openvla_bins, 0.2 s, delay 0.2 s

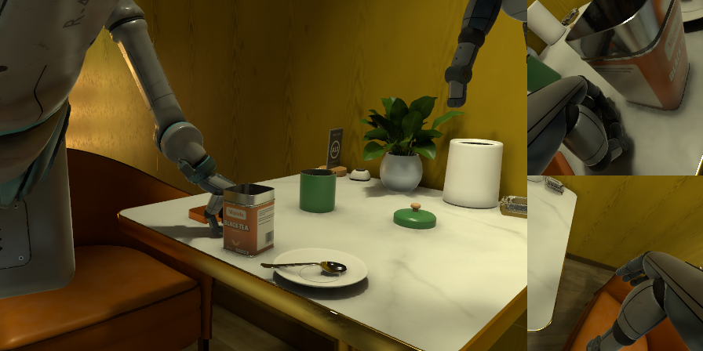R 233 -79 438, -1 98 21, 95 -5 30, 93, tips 15 -10 122, 21 103 119, 4 105 123, -13 105 119, -28 102 98. L -64 124 914, -3 99 15, -97 0 -23, 0, tips 17 -37 103, 19 -59 103, 6 -35 83, -8 -30 75, -18 -32 67. Camera 1058, 2 -98 -21

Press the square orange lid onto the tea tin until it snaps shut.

128 128 128 128 128 128 255 128 128 128 128 128 128 128 128 128 128 128 128 128 128 128 127 120 126 128 128 128 0 128 126 129 128 131 128 128 127 131 128 127 131 128 128 131
